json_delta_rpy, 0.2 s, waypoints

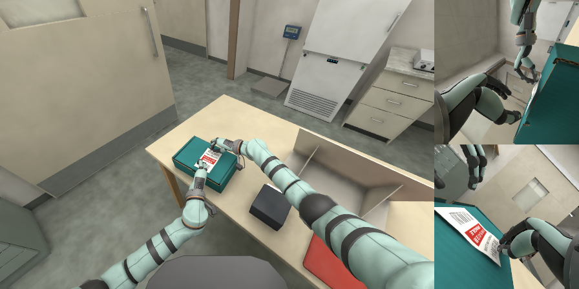R 588 14 873, 28 50 -82, 41 71 57, 0, tips 14 34 104, 18 47 105, 4 47 105. L 468 72 897, 82 23 -53, -57 28 -77, 35, tips 12 -12 104, 17 -60 105, 4 -60 105. Base. Head 0 45. Camera 100 0 1448, 67 0 -74, 0 -100 0

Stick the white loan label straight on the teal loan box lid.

{"right": {"position": {"x": 0.5, "y": -0.8, "z": -3.6}, "rotation": {"roll": -0.2, "pitch": 0.1, "yaw": 0.0}, "grip": 0.26, "thumb": {"thumb_x": -5.0, "thumb_y": -20.0, "thumb_z": 2.0}, "index": {"index_x": 0.0, "index_y": 2.0, "index_z": 0.0}, "middle": {"middle_x": 0.0, "middle_y": 3.0, "middle_z": 0.0}}, "left": {"position": {"x": -11.8, "y": 12.7, "z": -13.4}, "rotation": {"roll": -4.7, "pitch": 3.8, "yaw": -5.2}, "grip": 0.34, "thumb": {"thumb_x": 0.0, "thumb_y": -6.0, "thumb_z": 0.0}, "index": {"index_x": 0.0, "index_y": 3.0, "index_z": 0.0}, "middle": {"middle_x": 0.0, "middle_y": 3.0, "middle_z": 0.0}}, "base": {"forward": 0.0, "left": -0.1, "turn_left": 0.0}}
